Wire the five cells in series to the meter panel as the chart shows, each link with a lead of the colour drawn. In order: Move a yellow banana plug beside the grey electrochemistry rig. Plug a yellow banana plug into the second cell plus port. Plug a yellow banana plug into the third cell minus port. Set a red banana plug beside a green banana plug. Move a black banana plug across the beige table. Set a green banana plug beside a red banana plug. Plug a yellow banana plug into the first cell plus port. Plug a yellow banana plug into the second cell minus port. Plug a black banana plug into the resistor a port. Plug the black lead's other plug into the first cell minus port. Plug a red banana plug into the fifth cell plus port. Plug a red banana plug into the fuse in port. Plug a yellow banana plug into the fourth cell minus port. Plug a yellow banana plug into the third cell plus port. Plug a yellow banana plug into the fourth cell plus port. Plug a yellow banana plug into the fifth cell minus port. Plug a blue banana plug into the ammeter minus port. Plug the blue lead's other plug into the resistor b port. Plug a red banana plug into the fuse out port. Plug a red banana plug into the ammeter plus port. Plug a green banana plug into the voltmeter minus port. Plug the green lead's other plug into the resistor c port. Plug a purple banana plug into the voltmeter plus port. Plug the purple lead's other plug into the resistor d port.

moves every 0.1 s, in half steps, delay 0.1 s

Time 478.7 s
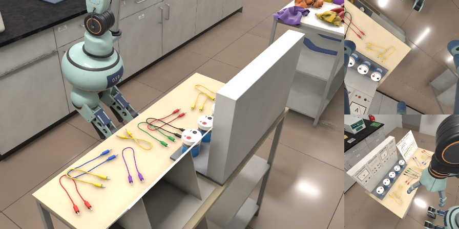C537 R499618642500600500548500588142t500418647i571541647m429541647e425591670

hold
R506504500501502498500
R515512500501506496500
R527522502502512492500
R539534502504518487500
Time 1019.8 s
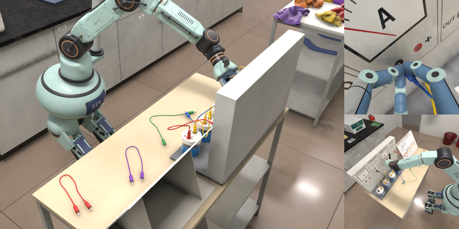C537 R566689527547553429428569504001t500496645i510503647m490503647e461620594

Rt500492502i501503500m499503500
Rm499503500
Ri501503500m499503500
Rt500492500i507506499m492507499
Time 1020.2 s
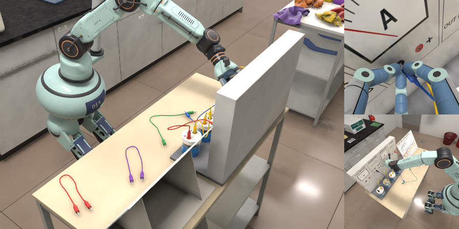C537 R567689527547552429428570504007t500488646i511505647m490505647e461621594

Ri508507500m491507499
R500500500t500494500i508506500m493505500
Ri503501501m497501501
Rt500497501i500499501m500499501
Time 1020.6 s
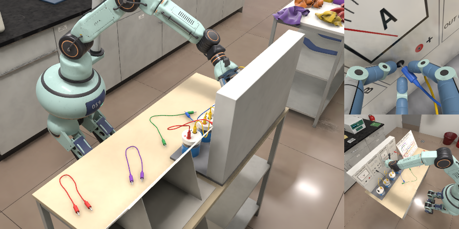C537 R567689527547552429428570504024t500482646i518512646m482511646e461621594

Ri498498500
Rm501499500
Rt500497501
hold
R500500500t500496501
R496500501497498497500
R491502503495494494500t500494501i502501500m499500500
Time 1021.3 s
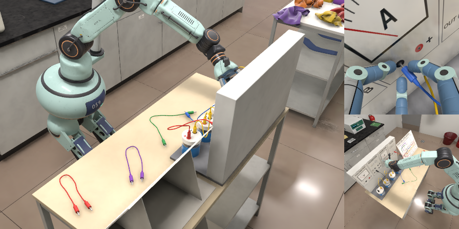C537 R567689528547552429429570503023t500481646i517510647m483510647e460620594

R486506506493492489500t500495501
R486508506491492487500t500499500
R491508503490490486500t500502500
R494512498490490486500
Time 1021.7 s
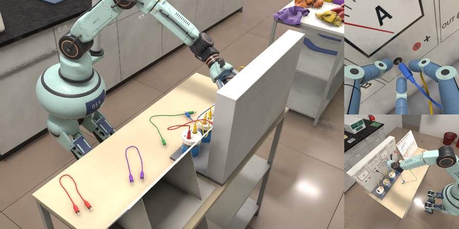C537 R564690529555544429434575495028t500476647i518511647m482510647e458617594

R495514496490490484500
R497514495491490487500
R497510495494492492500
R499508498497496495500
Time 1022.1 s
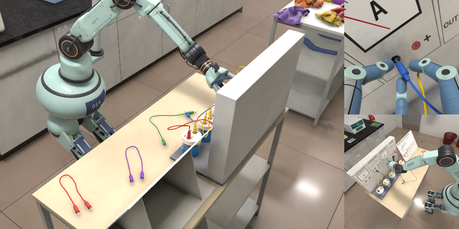C537 R564692528564533431443581485027t500478647i519511647m482510647e458618592

hold
hold
hold
R501496498t500503499i498499499m502499499
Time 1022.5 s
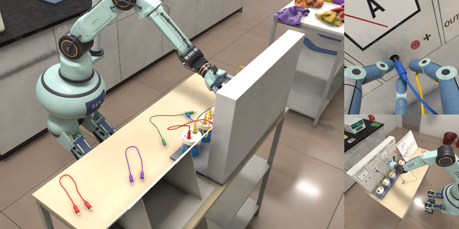C537 R563693528565532431444581484027t500478647i519511647m482510647e458618592

R502496499t500507497i493496497m508495496
R502496499t500506500i496498500m504498500
R502498501m503499501
R502496501t500502501i499499502m501500502
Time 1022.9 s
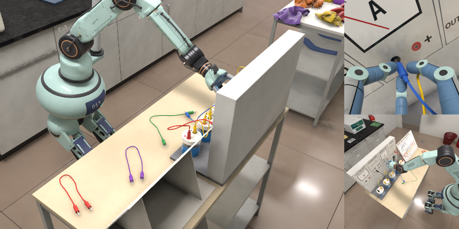C537 R564692527565532431444581484016t500484646i515509646m486508646e458618592

R501496502t500502500i497498501m502499501
Rt500504498i496497498m505497498
Rt500501500i498499500m501499500
Rt500503498i495497497m505497497
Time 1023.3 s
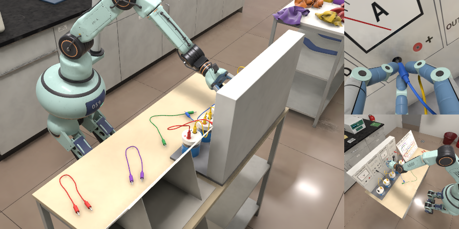C537 R564692528565532431444581484011t500487646i513507646m488507647e458618592

Rt500510495i486492492m515492491
Rt500518490i477487484m523487483
Rt500519489i475487482m525486482
hold
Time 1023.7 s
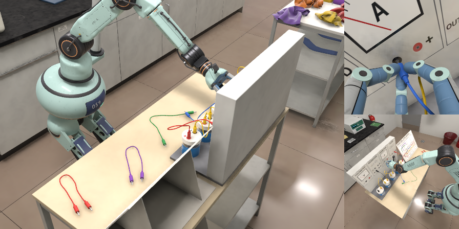C537 R564692528565532431444581484007t500490645i511505645m490506645e458618592

Rt500517490
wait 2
R501500498
R503500497
R503500497
R506500495
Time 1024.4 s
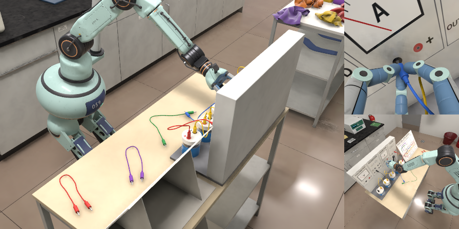C537 R564691528565532431444581484007t500490645i511506645m490505645e458618592

R506500495
R506500495
R506500495
R508500494
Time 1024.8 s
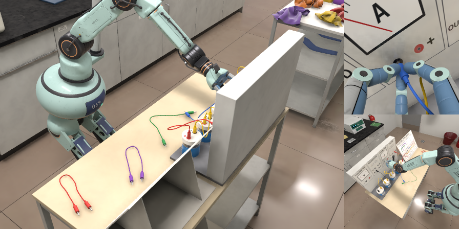C537 R565691527565532431444581484007t500490645i511506645m490506645e458619592

R508500494
hold
R506502494
R509502492
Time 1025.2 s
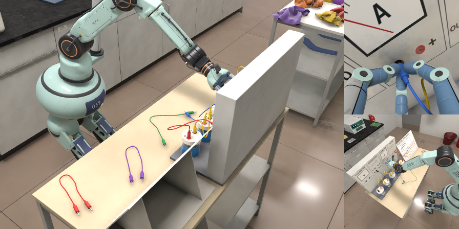C537 R566691527565532431444581484007t500490644i511506645m490506645e459619592

R509500492
R509500492
R511502491
R514502490
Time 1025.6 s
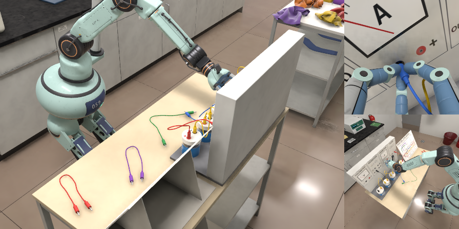C537 R567691526565532431444581484007t500490644i511506645m490506645e459620592

R514502490
R511502491
R512502489
R512502487t500515492i476488483m524487483
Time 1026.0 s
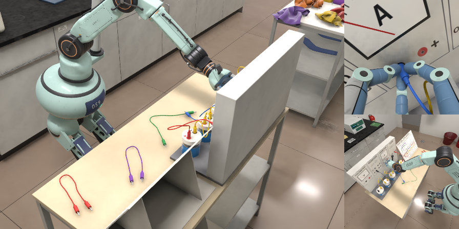C537 R567691526565532431444581484006t500491644i511506645m490506645e460621591

R502504499t500515491i476486483m523486483
R502504499
hold
hold
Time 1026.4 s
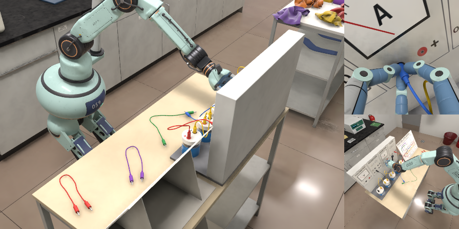C537 R567691526565532431444581484007t500490644i511506645m490506645e460620592

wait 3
R503502497
hold
R503500497
hold
hold
R502502499
R500502500
hold
R498500501t500517489i476488483m523487483
hold
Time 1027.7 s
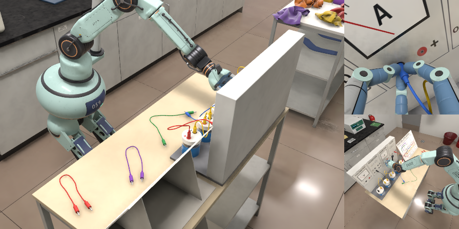C537 R567691526565532431444581484007t500490644i511505645m490505645e459620592

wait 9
Rt500509495i487494493m513493493
Rt500499500i499500500m501500500
Rt500498500i502501500m498501500
R500500500t500497500i503502500m497502500
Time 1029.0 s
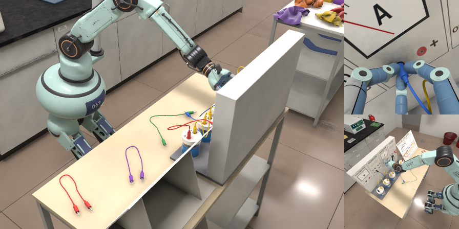C537 R567691526565532431444581484010t500488645i513506646m488506646e459620592

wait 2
R500500500
Rt500498501i501501500m498501500
Rt500496501m498502500
Ri501501501m498502501
Rt500497501i501501501
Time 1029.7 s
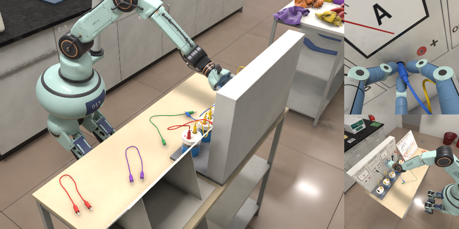C537 R567691526565532431444581484018t500484646i515508646m485509646e459620592

Rt500498501
hold
R499494504t500495501i503502500m497501500
R495482509501496502500t500494501
R489474515500490508500
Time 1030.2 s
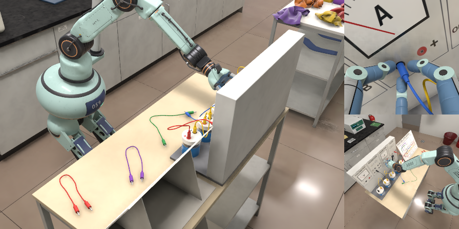C537 R566690527566532432444581484025t500479647i518510647m482510647e458618592

R481470521498484514500t500499500
R476472524499480518500
R474476523498476520500
R474480523495474522500
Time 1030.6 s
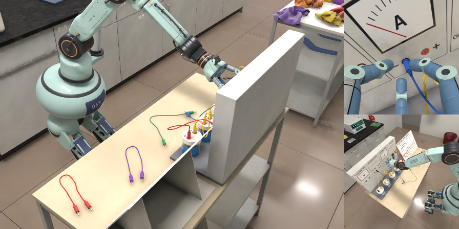C537 R562684532571540441437573474028t500477647i519511647m481511647e450611594

R473480525495472524500
R479484521497480518500
R489492507500490508500
hold
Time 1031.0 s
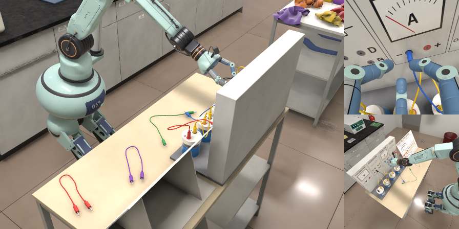C537 R558681537573547451433564462028t500478647i519511647m481511647e443606595

hold
hold
R491498514498490508500
R484496526495478517500
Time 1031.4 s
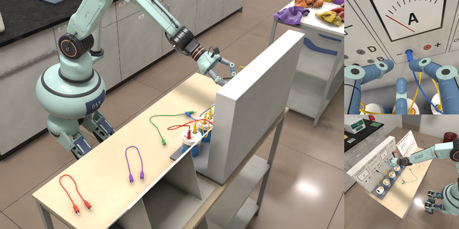C537 R557681537574548453433563460028t500478647i519511647m481511647e442605595

R477496528494474519500
R476500524494472521500
R474502523494472521500
R474500523495472522500
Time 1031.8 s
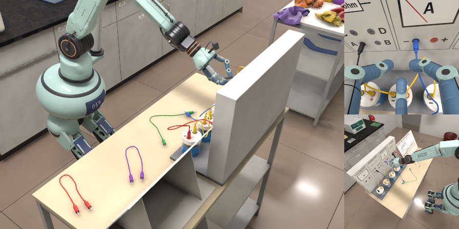C537 R552681544574558465434550443028t500478647i519511647m481511647e437602597

R471504525496472520500
R470508524496472520500
R472510523496472520500
R474512523496470520500
